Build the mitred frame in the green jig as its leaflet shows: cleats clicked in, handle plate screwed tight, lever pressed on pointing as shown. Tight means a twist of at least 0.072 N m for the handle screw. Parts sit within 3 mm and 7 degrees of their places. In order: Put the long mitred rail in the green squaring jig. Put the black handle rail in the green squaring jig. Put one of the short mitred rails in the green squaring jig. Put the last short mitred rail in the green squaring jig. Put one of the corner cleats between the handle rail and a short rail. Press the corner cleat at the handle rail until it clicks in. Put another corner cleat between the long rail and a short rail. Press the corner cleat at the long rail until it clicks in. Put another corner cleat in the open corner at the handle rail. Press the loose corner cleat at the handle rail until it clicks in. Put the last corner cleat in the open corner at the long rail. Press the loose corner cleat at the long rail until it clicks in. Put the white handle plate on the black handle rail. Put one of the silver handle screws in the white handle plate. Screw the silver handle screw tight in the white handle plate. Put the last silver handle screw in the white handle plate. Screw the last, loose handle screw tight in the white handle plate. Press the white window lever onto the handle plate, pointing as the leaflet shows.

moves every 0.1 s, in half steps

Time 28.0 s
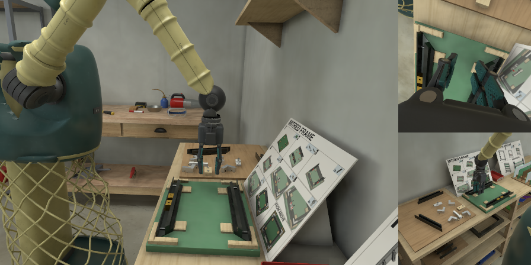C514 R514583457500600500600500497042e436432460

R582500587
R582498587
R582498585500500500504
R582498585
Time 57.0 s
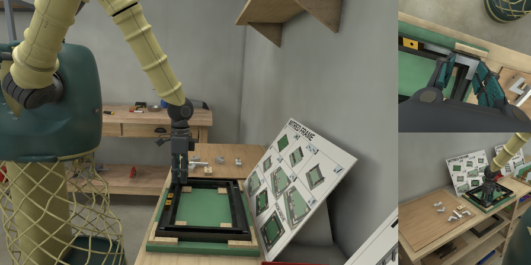C514 R487593458500600500503500600046e425435432

hold
hold
R500500500500500500515
R500500500500502500507
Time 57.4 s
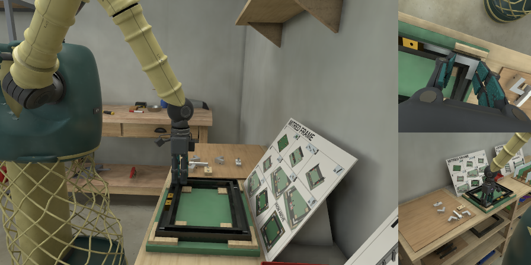C514 R487593458500600500503500600054e425435432

hold
hold
R498496502
R498488502
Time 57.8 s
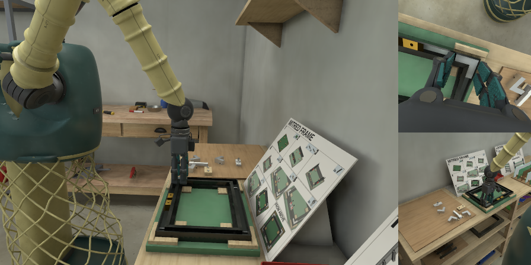C514 R487593458500600500504500600054e425435433

R500484504494498501460
R505490510484498499460
R509498513480500500460
R507500509488500501483
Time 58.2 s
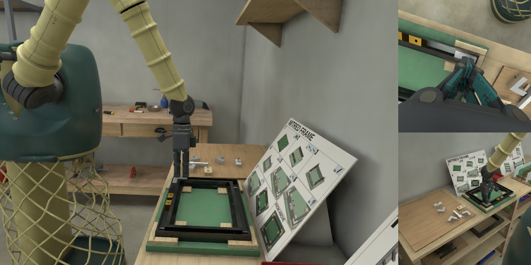C514 R488591460500599490503510599000e428431445

R500500502492500501500
R498506496484500501500e520492567
R500510502480500500500
R503510510
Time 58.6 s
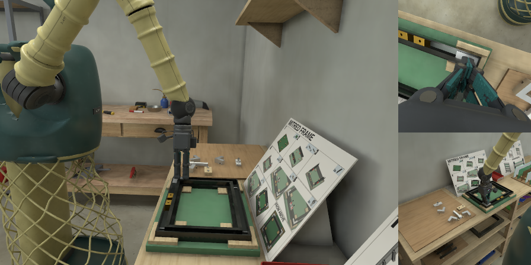C514 R488593460500598481503519598000e432430458

R499508506496500500500
R497510494
R499508494
R500508500
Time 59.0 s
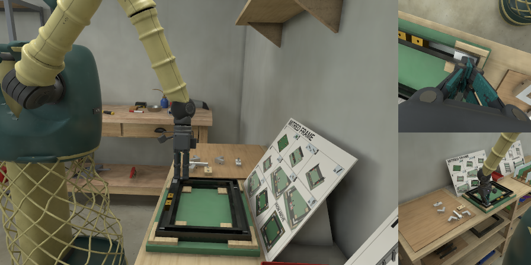C514 R488593460499598479503521598000e434430460

hold
R500508500
hold
hold
R500496500
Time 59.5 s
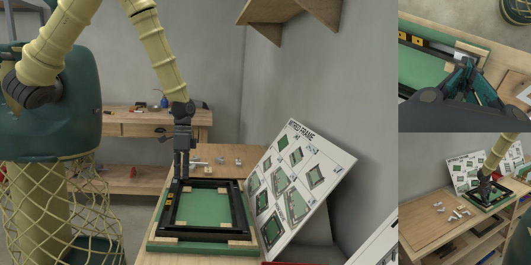C514 R488593460499598479503521598000e434430460

R500480504
R504460524
R506450550500506500514
R509460578504522500511e490482527
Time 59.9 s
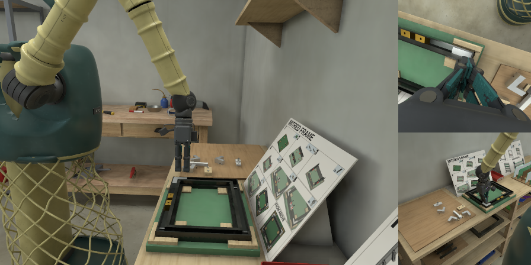C514 R488586466499598479505521598000e430426462

R512476597508540499528e503494534
R515490609512556497500e512502547
R516496619514568495529e517506559
R514500623514572495500e518504565
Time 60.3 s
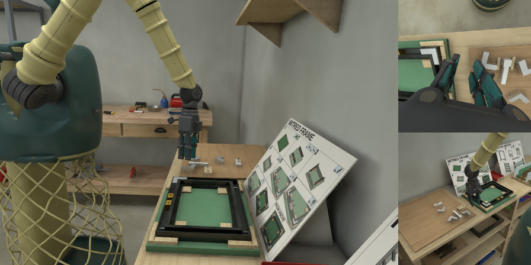C514 R492583489495599488543513589040e431426474

R517502625513574493524e512504573
R516504619511570491500e507504582
R516506613511564489500
R514518593507546491500
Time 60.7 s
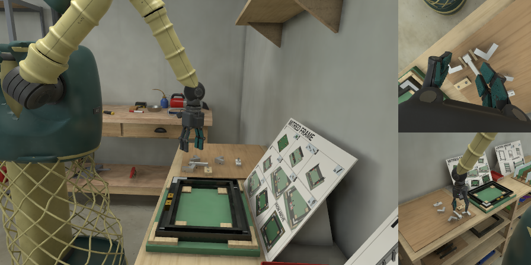C514 R495584515498600497583503556064e433426493

R510530573506528496500
R508530547504514498500
R504524526
R501512512
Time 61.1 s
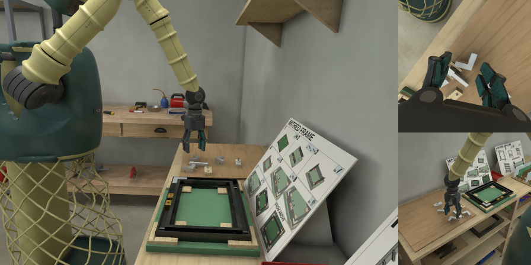C514 R497590527500600500590500544064e437430503

hold
hold
hold
R498510500
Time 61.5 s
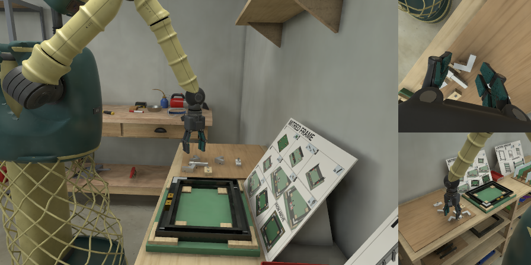C514 R497590527500600500590500544064e437431503

R498520502
R498530504
R500534502
R498530500
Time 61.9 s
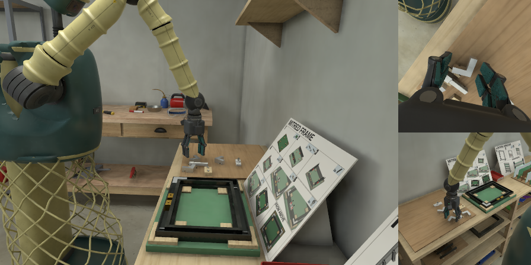C514 R497596528500600500590500544064e440435505

R498520500
R500508500
hold
R500500500500500500475
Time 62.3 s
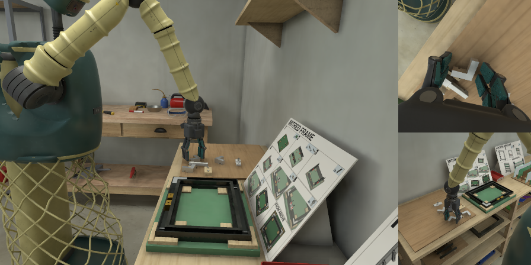C514 R497599528500600500590500544064e442436506

hold
hold
hold
hold
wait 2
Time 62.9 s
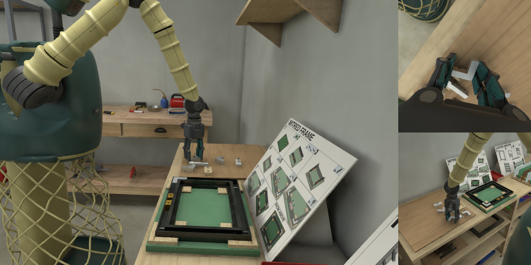C514 R497599528500600500590500544047e442436506

R500500500500500500490
hold
hold
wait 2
R500488500
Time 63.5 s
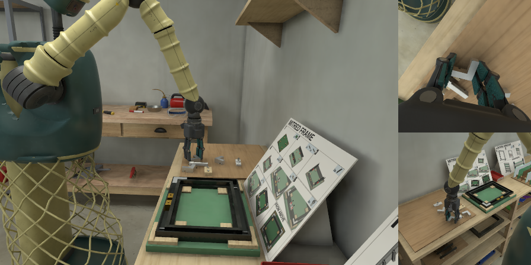C514 R497599528500600500590500544046e442436506

R500474498
R505452488e478470474
R512436473e472464456
R524436448500490500500
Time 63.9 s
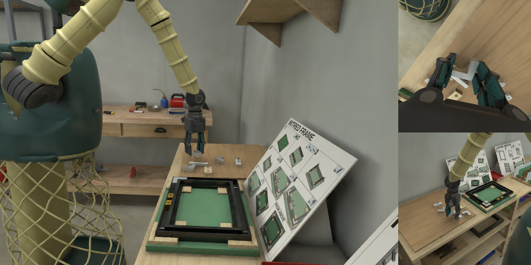C514 R498589525500600500590500544046e437431501

R536446425500478500500
R544468410500464500500
R550488401500450500500
R551498397500444500500
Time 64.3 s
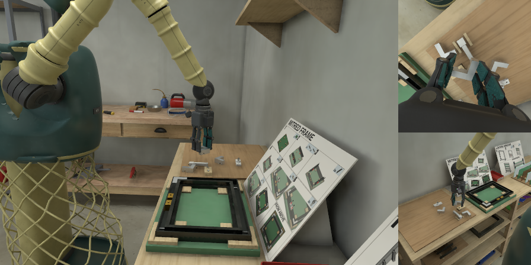C514 R507582505500600501574499567046e437430479

R551500397498444500500e514534382
R551500395498444500500
R551500395498444498500
R550500399500446498500
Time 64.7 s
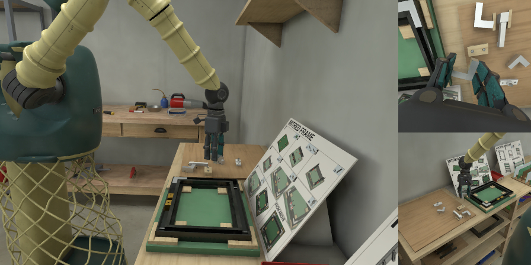C514 R518582482500600500539500592046e439438453

R546500408500448500500
R538504425498458500500
R529510439498470498500e504534450
R524516454498482498500e507532461
